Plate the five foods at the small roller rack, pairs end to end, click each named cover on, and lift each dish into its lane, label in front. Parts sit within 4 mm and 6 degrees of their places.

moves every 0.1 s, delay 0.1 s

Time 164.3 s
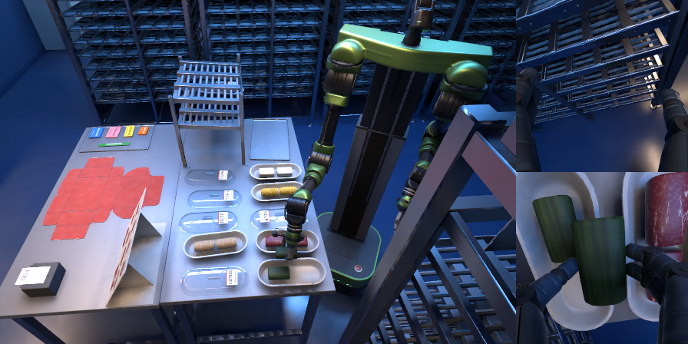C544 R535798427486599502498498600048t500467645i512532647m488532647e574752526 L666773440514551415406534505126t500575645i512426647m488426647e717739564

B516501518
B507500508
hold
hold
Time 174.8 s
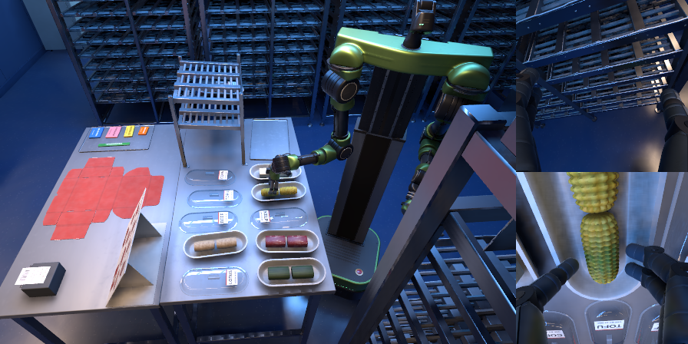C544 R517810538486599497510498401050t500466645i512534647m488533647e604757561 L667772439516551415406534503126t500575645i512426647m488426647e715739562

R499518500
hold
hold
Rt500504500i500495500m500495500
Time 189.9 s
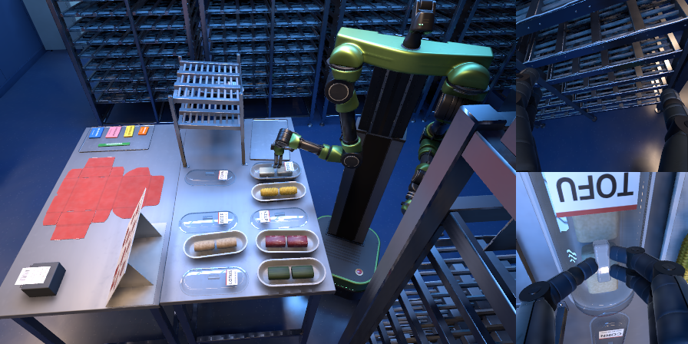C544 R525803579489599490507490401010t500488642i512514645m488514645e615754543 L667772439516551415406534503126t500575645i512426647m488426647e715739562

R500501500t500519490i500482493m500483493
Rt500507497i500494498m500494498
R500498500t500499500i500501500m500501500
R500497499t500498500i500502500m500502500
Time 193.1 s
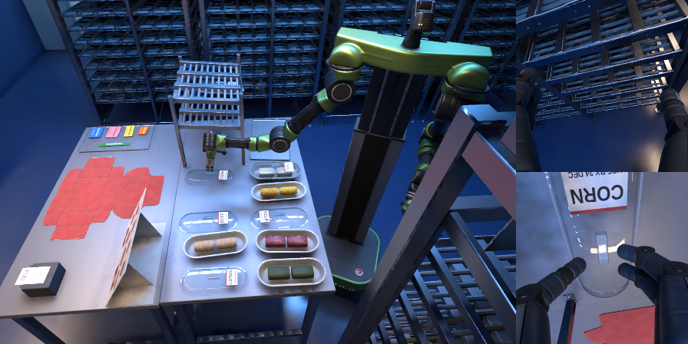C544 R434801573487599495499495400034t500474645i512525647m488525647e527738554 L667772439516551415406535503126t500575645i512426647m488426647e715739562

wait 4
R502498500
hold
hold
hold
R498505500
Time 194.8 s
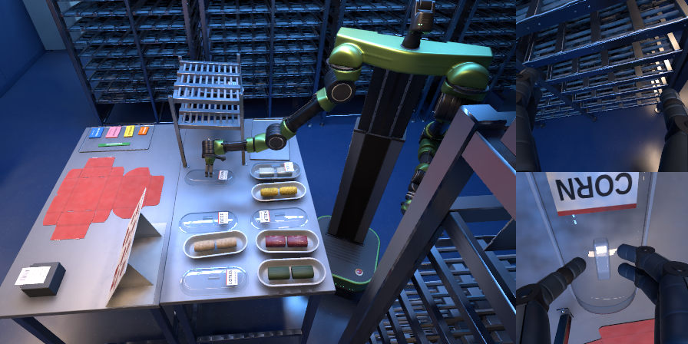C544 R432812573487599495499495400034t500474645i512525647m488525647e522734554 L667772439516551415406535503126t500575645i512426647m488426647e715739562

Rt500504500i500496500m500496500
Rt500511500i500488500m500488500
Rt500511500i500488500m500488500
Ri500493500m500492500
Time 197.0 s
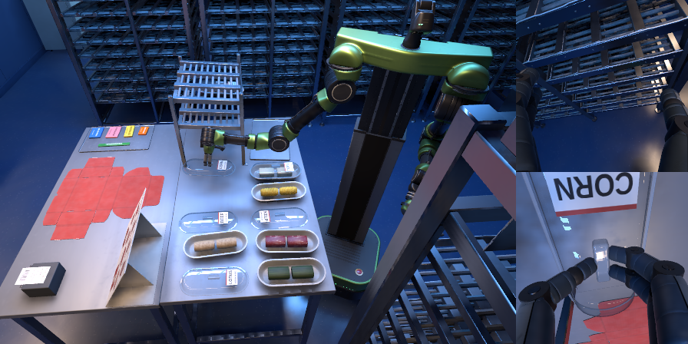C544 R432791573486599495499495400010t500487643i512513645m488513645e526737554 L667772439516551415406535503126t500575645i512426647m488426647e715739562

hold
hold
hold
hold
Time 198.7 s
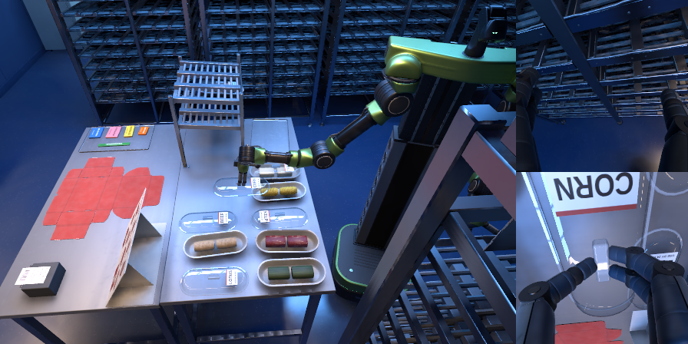C544 R483788529487599494511495401010t500487643i512514645m488513645e577737522 L733772424526551418406534492126t500575645i512426647m488426647e765739552

B500517506
hold
R496503502
hold
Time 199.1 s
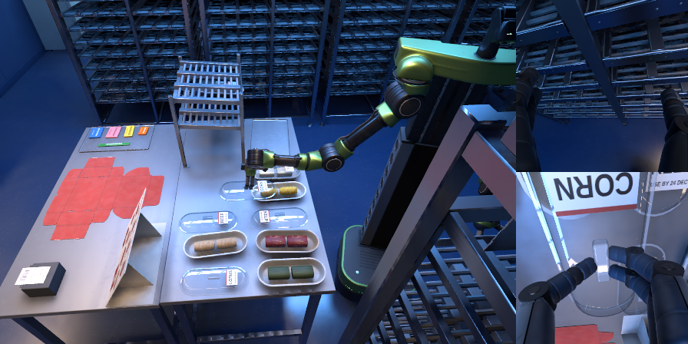C544 R486788525487599494512495401010t500487643i512513645m488513645e581737520 L737772424527551418407534491126t500575645i512426647m488426647e769739552

hold
hold
hold
hold
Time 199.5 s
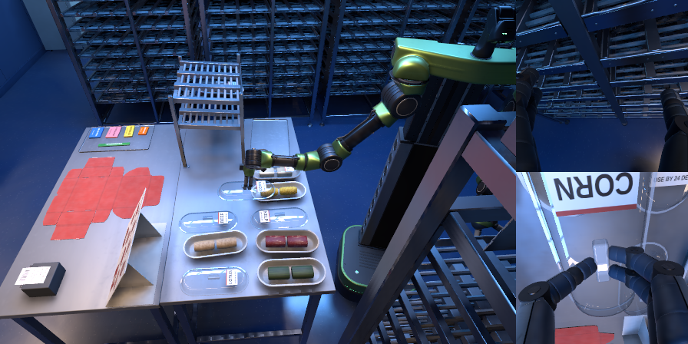C544 R486788526487599493512495401010t500487643i512513645m488513645e582737520 L737772424527551418407535491126t500575645i512426647m488426647e768739552

hold
hold
hold
hold
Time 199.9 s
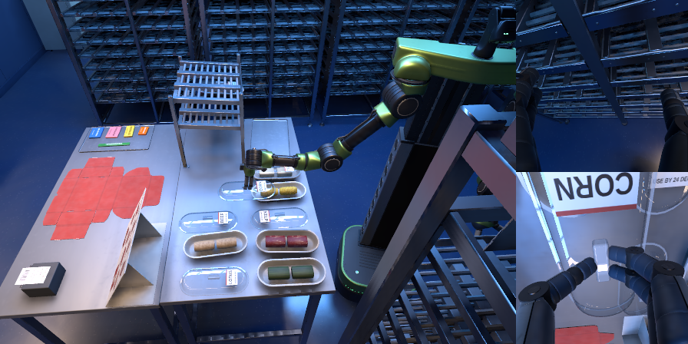C544 R486789526487599493512495401010t500487643i512513645m488513645e581737520 L737772424527550418407535491126t500575645i512426647m488426647e769739552

hold
R509499503
R517500506
R530501510499500500500
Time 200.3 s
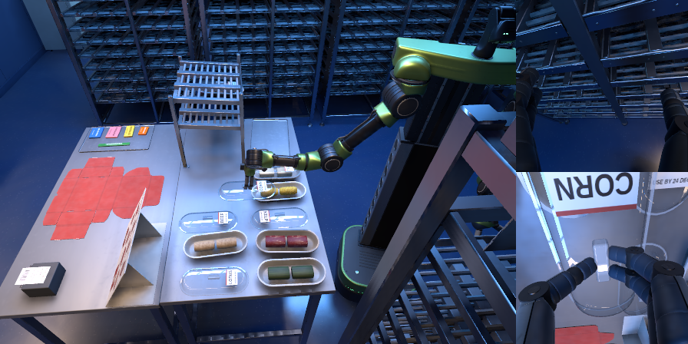C544 R488789526487599494512495401010t500487643i512513645m488513645e583738520 L737772424527551418407535491126t500575645i512426647m488426647e769739552

R540501514
R550502517498500499500
R556502519
R559502520498500499500
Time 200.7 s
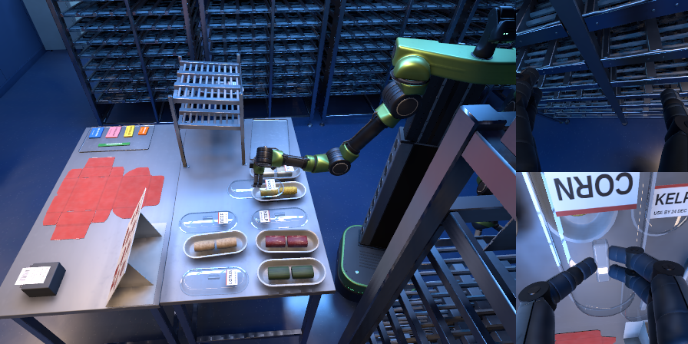C544 R504790532487599492512493401010t500487643i512513645m488513645e597747523 L737772424527551418407535491126t500575645i512426647m488426647e769739552

R560502520
R557502519499500499500
R552502517499500499500
R541502513
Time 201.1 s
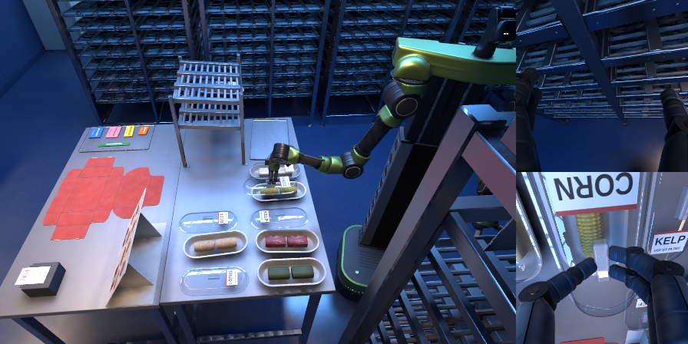C544 R520790537488599490512492401010t500487643i512513645m488513645e613754525 L737772424527551418407535491126t500575645i512426647m488426647e769739552

R531501510499500499500
R518500506
R509500503
hold
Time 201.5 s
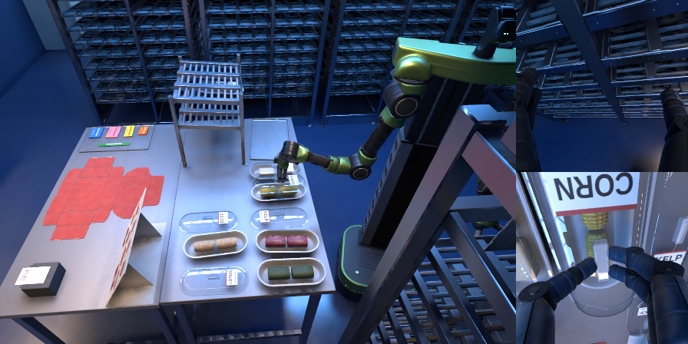C544 R528791540488599489512491401010t500487643i512513645m488513645e620756526 L737772424527550418407535491126t500575645i512426647m488426647e769739552

hold
hold
R501505500500499499500
R501511500
R501519500501499499500t500524488i500477489m500477488
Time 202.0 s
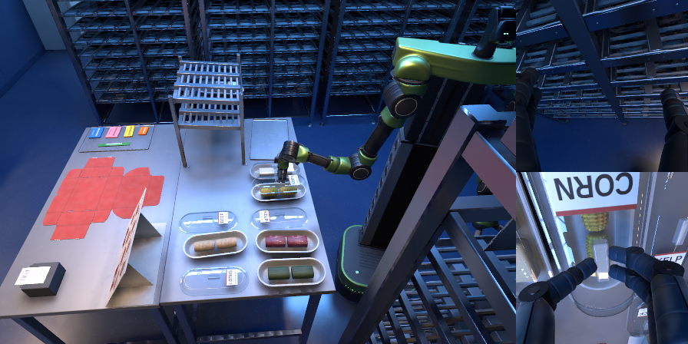C544 R528792540489599489513491401010t500487643i512513645m488513645e620756526 L737772424527551418407535491126t500575645i512426647m488426647e769739552

R502524500
R502523500
R502519500
R501512500
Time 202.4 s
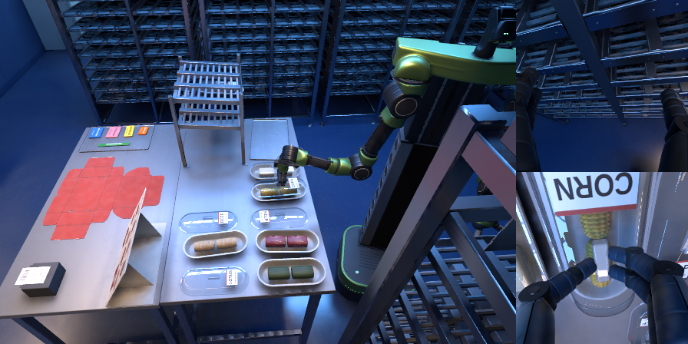C544 R529799540490599490513492401010t500486643i512513645m488513645e622757526 L737772424527551418407535491126t500575645i512426647m488426647e769739552

hold
hold
hold
hold
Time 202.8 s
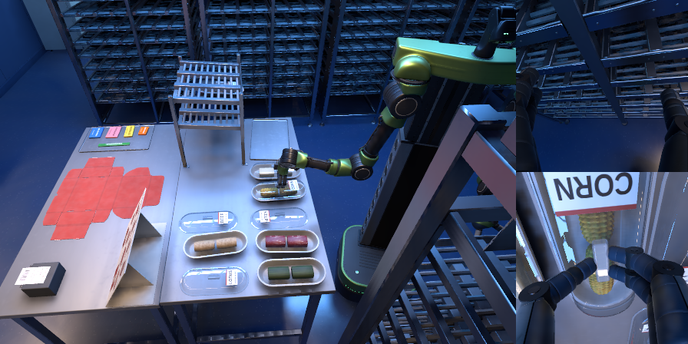C544 R529801540490599490513492401010t500486643i512513645m488513645e622757526 L737772424527551418407535491126t500575645i512426647m488426647e769739552

R500502500
R500505500500500501500
R500508500
R500510500
R501510500
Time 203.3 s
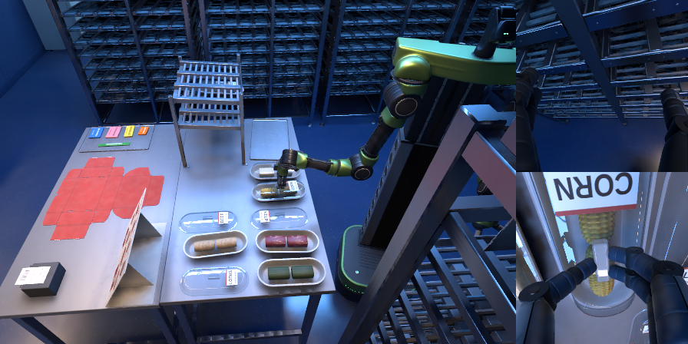C544 R528803540489599490513492401010t500487643i512513645m488513645e622757526 L737772424527551418407535491126t500575645i512426647m488426647e769739552

R501512500
R501515500
R500517500t500526486i500478490m500478490
R501517500
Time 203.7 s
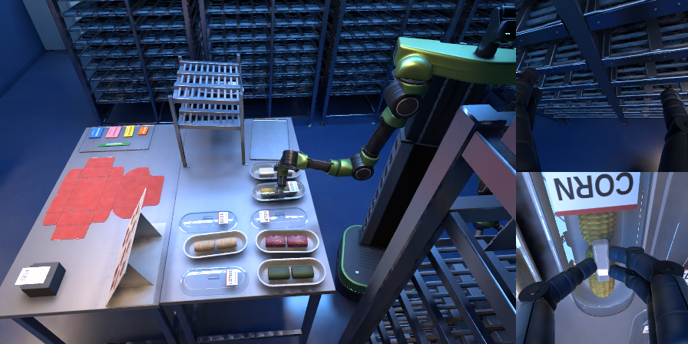C544 R528804540488599491513492401009t500487642i512514645m488513645e622756526 L738772424527551418407534491126t500575645i512426647m488426647e769739552

R501516500
R501512500
R501507500
R501503500
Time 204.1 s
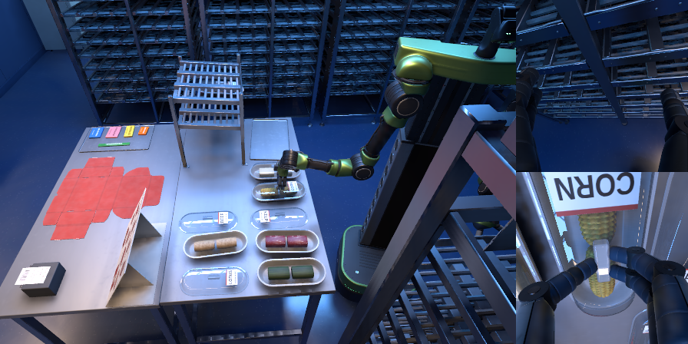C544 R528804540488599490513492401009t500487642i512514644m488514645e622757526 L738772424527551418407534491126t500575645i512426647m488426647e769739552

R501499500
R501497500
R501495500
R501495500
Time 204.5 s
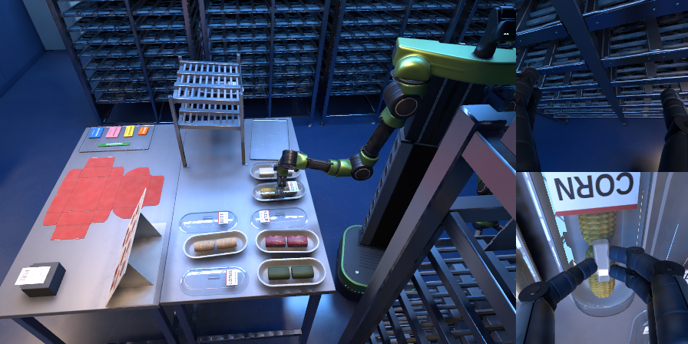C544 R528803540489599490513492401010t500487642i512514645m488513645e622757526 L737772424527551418407535491126t500575645i512426647m488426647e769739552

hold
hold
hold
hold
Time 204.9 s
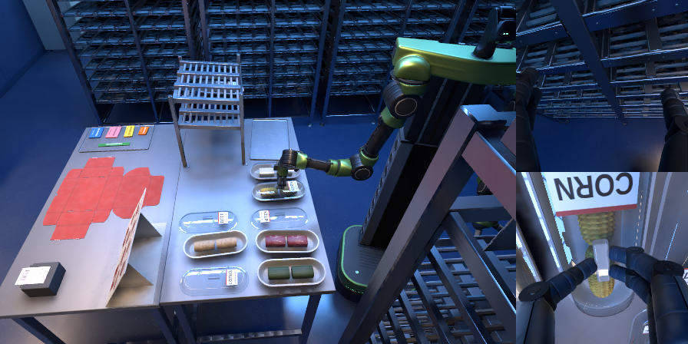C544 R528803540489599490513492401010t500487643i512514645m488513645e622757526 L737772424527550418407535491126t500575645i512426647m488426647e769739552

hold
R501498500
R501499500
R501500500
R501500500t500520490i500483493m500483493
Rt500507497i500494498m500494498
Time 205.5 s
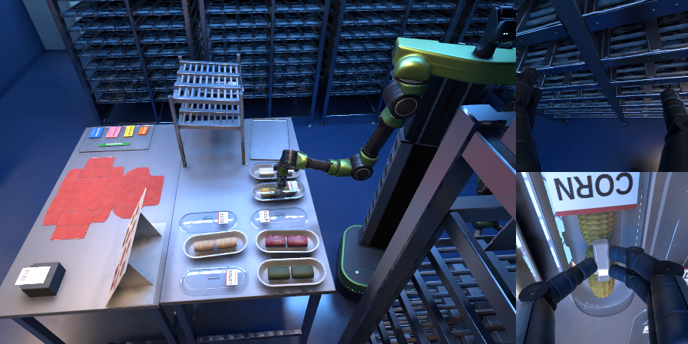C544 R528803540489599490513492401010t500487643i512514645m488513645e622757526 L737772424527550418407535491126t500575645i512426647m488426647e769739552

R501497500t500499500i500501500m500501500
R501496500t500498500i500502500m500502500
R501494500t500498500i500503500m500503500
R501494500
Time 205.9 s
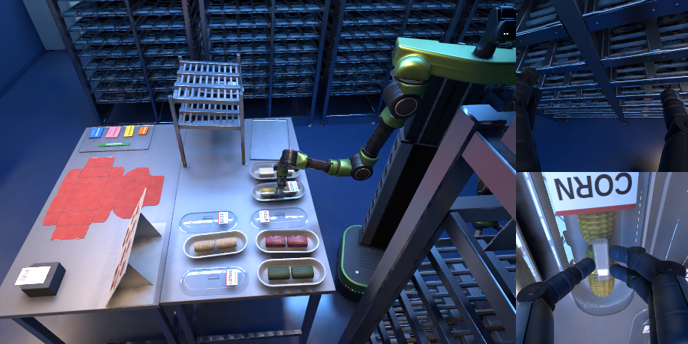C544 R528802540489599490513492401015t500484643i512516646m488516646e622757526 L737772424527551418407535491126t500575645i512426647m488426647e769739552

R501494500
R501489500
R501483498t500495501i500505500m500505500
R502479488t500492502i500507501m500507501
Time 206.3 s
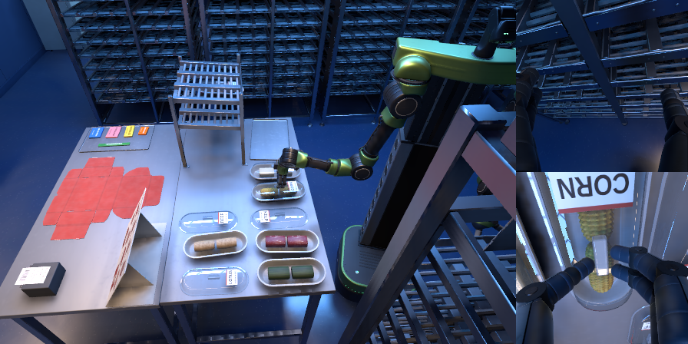C544 R528799540489599490513492401018t500483643i512518646m488518646e622757526 L737772424527551418407535491126t500575645i512426647m488426647e769739552

R503481476501501500500t500492502
R504491460501502501500i500504501m500505501
R505501448501502501500i500502500
R506508440501502501500t500498500
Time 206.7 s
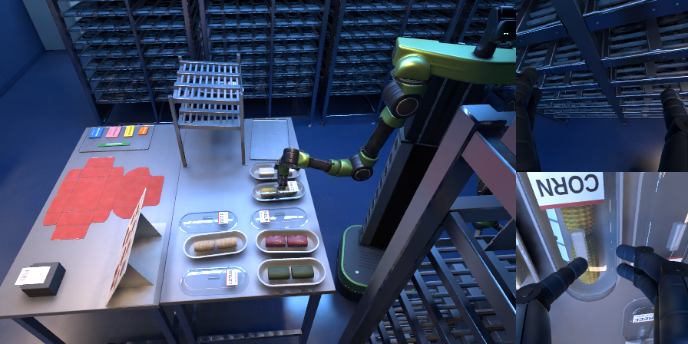C544 R529795529488599492512493401032t500475645i512524647m488524647e622757523 L737772424527550418407535491126t500575645i512426647m488426647e769739552

R505511437501502501500i500501500
R505511439501502502500
R505511444501502502500
R504509455
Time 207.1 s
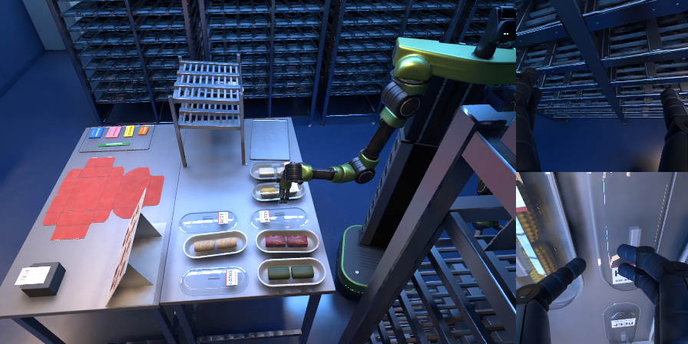C544 R530799509486599494509495401034t500474645i512525646m488525647e621756519 L737772424527551418407535491126t500575645i512426647m488426647e769739552

R504506467
R502503481500501500500
hold
hold
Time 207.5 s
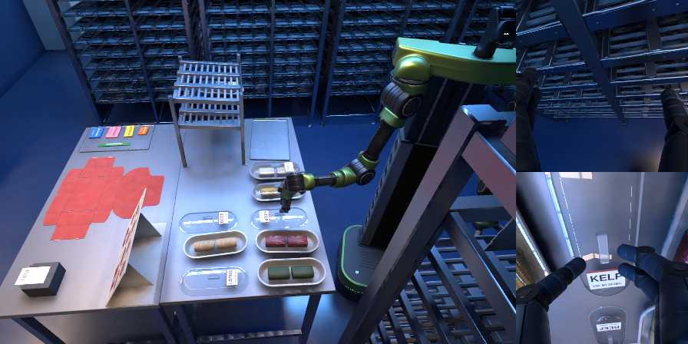C544 R531801501486599495508496400034t500474645i512525646m488525647e620756517 L737772424527551418407535491126t500575645i512426647m488426647e769739552

R501500500499500500500
hold
hold
R501499500
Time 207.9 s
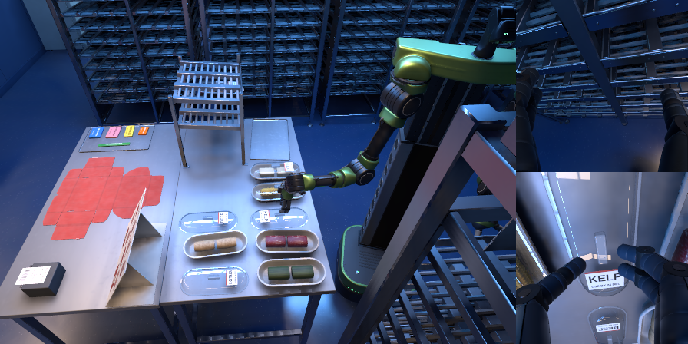C544 R531801500486599494508495400034t500474645i512525646m488525647e620756517 L737772424527551418407535491126t500575645i512426647m488426647e769739552

R499502500
R496507499500499500500
R493515499
R493523499
R495526500500499501500
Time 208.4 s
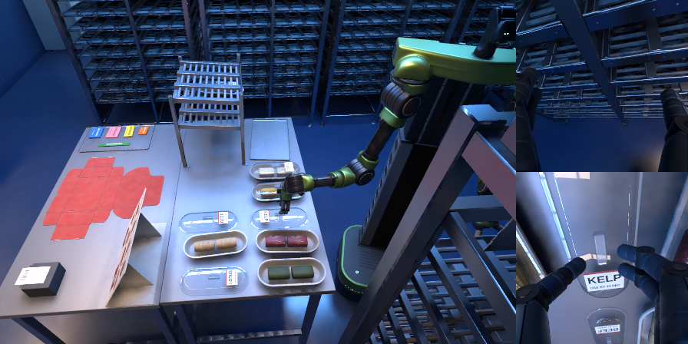C544 R529805500486599494509495401034t500474645i512525646m488525647e619755516 L737772424527551418407535491126t500575645i512426647m488426647e769739552

R498524500
R500517500
hold
hold
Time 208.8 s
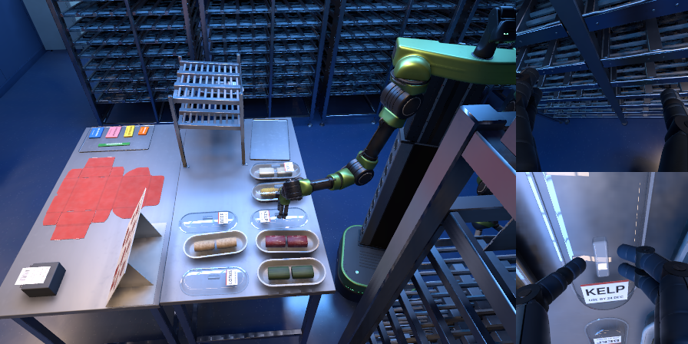C544 R528812500485599494510495401034t500474645i512525646m488525647e619755516 L737772424527551418407535491126t500575645i512426647m488426647e769739552

hold
Rt500508500i500492500m500491499
Rt500511500i500488500m500487499
Rt500511500i500488500m500487500
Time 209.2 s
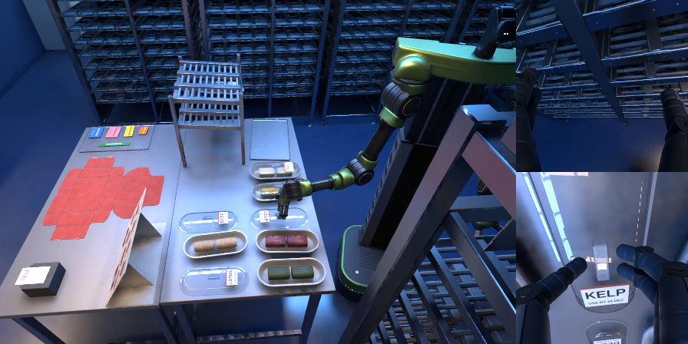C544 R528812500485599494510495401023t500479645i512519647m488519646e619755516 L737772424527551418407535491126t500575645i512426647m488426647e769739552

Rt500502499i500498499m500498499
Rt500512495i500490496m500491496
Rt500523488i500482492m500482492
Rt500530483i500476489m500477489
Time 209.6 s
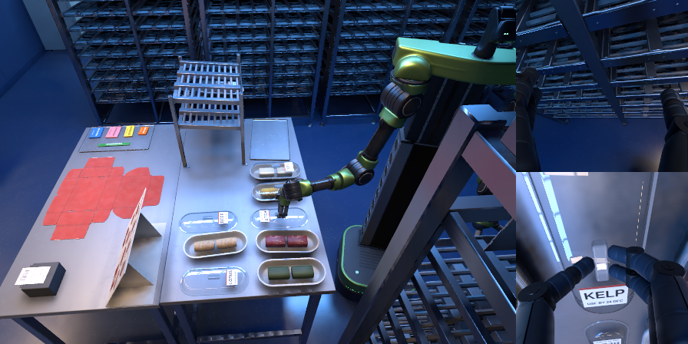C544 R528812500485599494510495401011t500485644i512513645m488513645e619755516 L737772424527551418407535491126t500575645i512426647m488426647e769739552

Rt500528484m500477489
Rt500527485
Ri500477489
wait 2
R501490501
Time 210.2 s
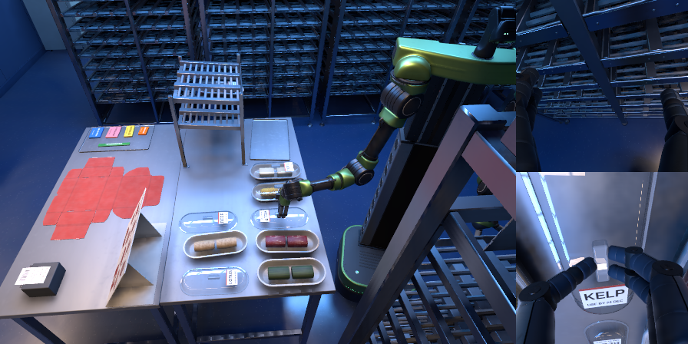C544 R528812500485599494510495401010t500486643i512513645m488513645e619755516 L737772424527551418407535491126t500575645i512426647m488426647e769739552

R500479501
R500463501
R499450500
R491443494499503501500
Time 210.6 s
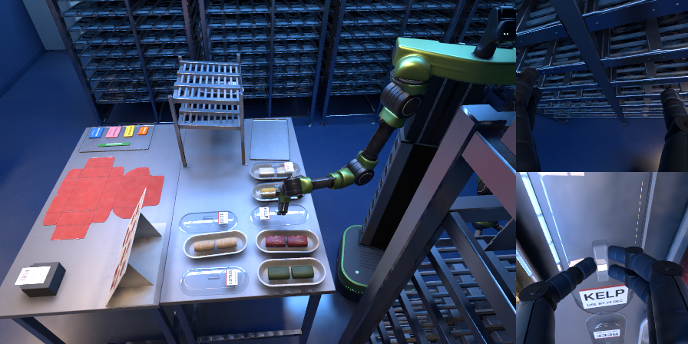C544 R528803500485599494510495401010t500486643i512513645m488513645e618755516 L737772424527551418407535491126t500575645i512426647m488426647e769739552

R480445486498507502500
R466458475497512504500
R455473467497516506500
R449484461496519507500
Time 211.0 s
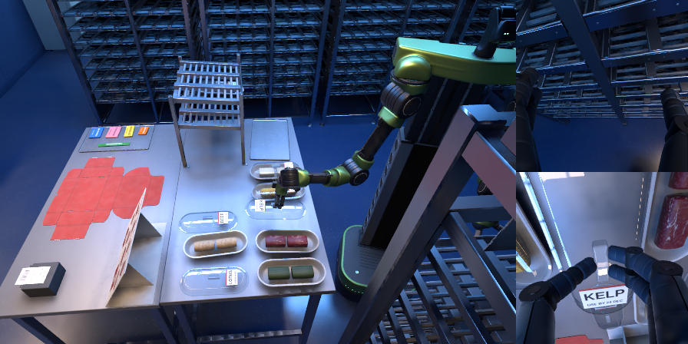C544 R518788494480598493499493400010t500486643i512513645m488513645e607751511 L737772424527551418407535491126t500575645i512426647m488426647e769739552

R447489458495521508500
R448489457493524509500
R450488455492527509500
R454487453490531510500
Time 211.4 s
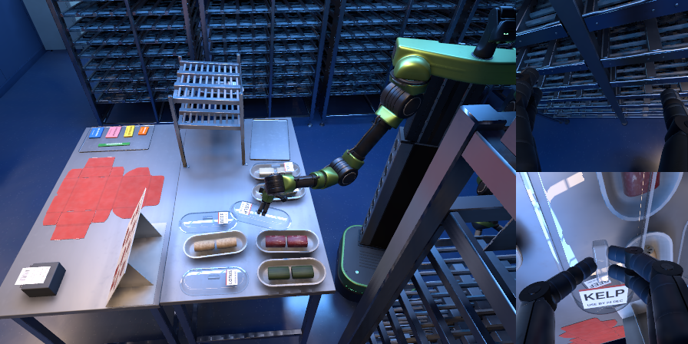C544 R500785480470595494474485404010t500486643i512513645m488513645e591740502 L737772424527551418407535491126t500575645i512426647m488426647e769739552

R458486451488534510500
R466486451487537509500
R475486453485539507500
R487487456484541505500
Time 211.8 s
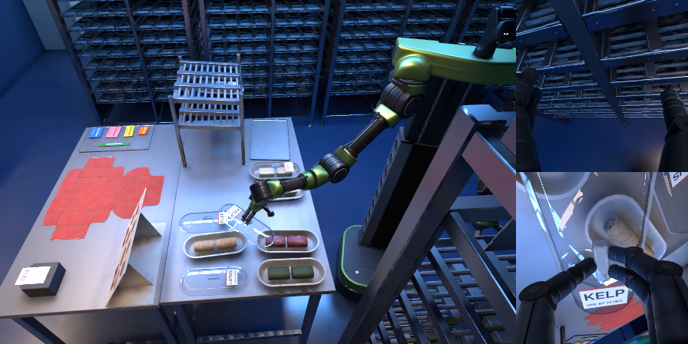C544 R487781463458591496442470425010t500486643i512513645m488513645e578725492 L737772424527551418407535491126t500575645i512426647m488426647e769739552

R497488460483541503500t500526486i500476488
R507490465483541500500
R515491468483541498500
R523493471484541496500
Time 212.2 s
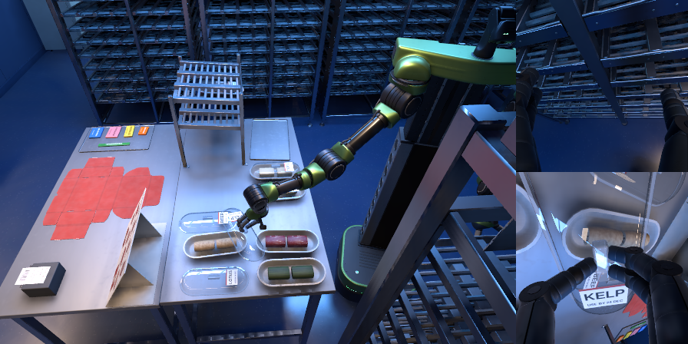C544 R488778450455589500414457471010t500486643i512513645m488513645e574717487 L737772424527551418407535491126t500575645i512426647m488426647e769739552

R529495473484541494500
R535498476485541492500
R538499478486541490500
R541501479487541489500
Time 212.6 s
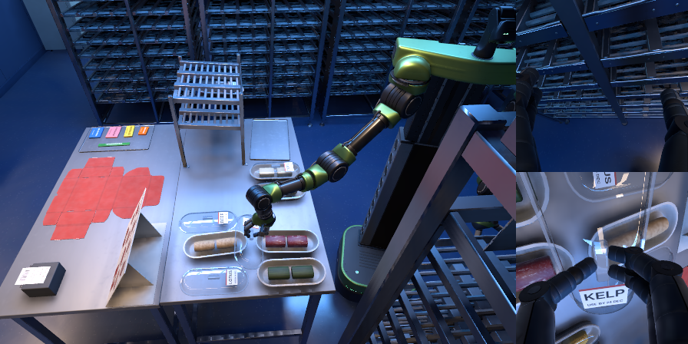C544 R497778442462593504408462514010t500486643i512513645m488513645e577721487 L737772424527551418407535491126t500575645i512426647m488426647e769739552

R543503480489541488500
R544506481490541487500
R544507482491541486500
R544509481493541486500
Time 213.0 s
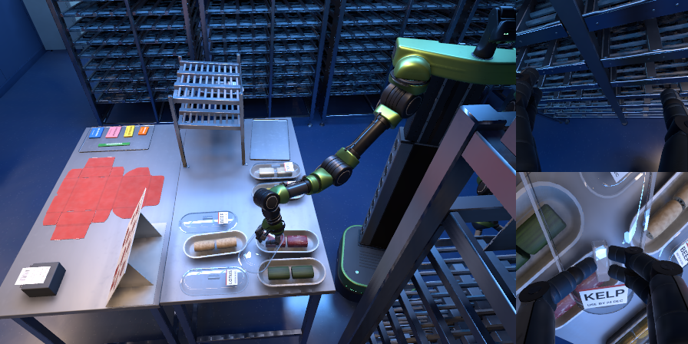C544 R511779435478597507421478558010t500486643i512513645m488513645e583728488 L737772424527551418407535491126t500575645i512426647m488426647e769739552

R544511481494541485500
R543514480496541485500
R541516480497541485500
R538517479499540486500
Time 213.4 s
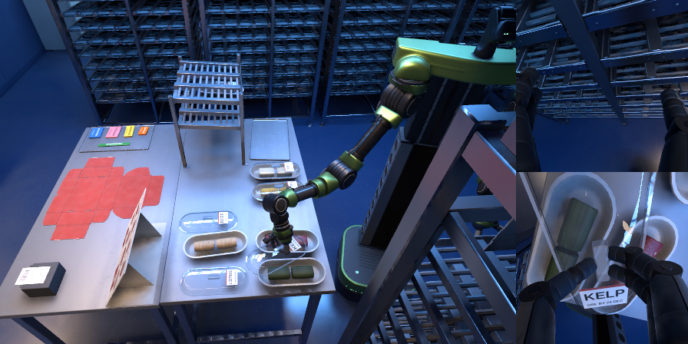C544 R525784429498600508454492588010t500486643i512513645m488513645e589734489 L737772424527551418407535491126t500575645i512426647m488426647e769739552

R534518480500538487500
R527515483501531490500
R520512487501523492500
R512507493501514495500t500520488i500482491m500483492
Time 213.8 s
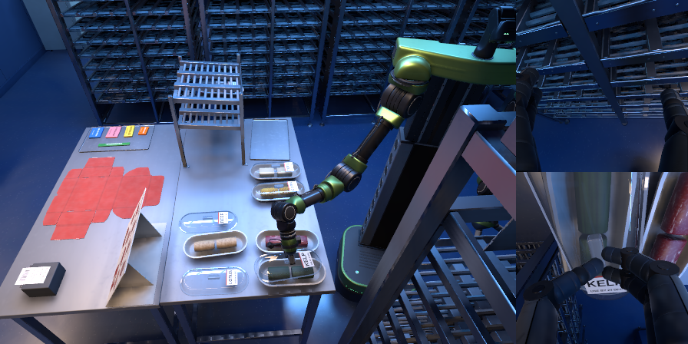C544 R535790422514599506490495599000t500499637i512502641m488502641e594737489 L737772424527551418407535491126t500575645i512426647m488426647e769739552

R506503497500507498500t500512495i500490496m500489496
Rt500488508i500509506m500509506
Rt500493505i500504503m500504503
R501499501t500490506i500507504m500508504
